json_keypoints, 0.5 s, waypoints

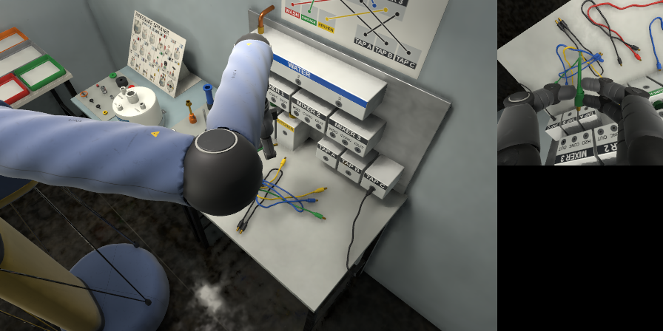R 712 -427 1099, 8 -4 -100, 40 92 0, 7, tips 0 -17 158, 15 10 161, -15 15 160. Base. Camera 255 -969 1961, 35 49 -80, 76 -64 -6
{"arm": {"points": [702.1, -422.4, 1218.0, 706.3, -439.7, 1098.6, 717.3, -414.8, 1098.5], "thumb": [0.0, -17.3, 158.4], "index": [15.2, 10.1, 161.4], "middle": [-15.2, 14.8, 160.3]}, "base": [0.0, 0.0, 0.000]}

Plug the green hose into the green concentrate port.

{"arm": {"points": [696.7, -381.4, 1258.7, 706.3, -391.9, 1139.1, 707.3, -371.9, 1139.1], "thumb": [0.0, -9.5, 154.4], "index": [15.2, 2.5, 156.7], "middle": [-15.2, 8.4, 157.7]}}
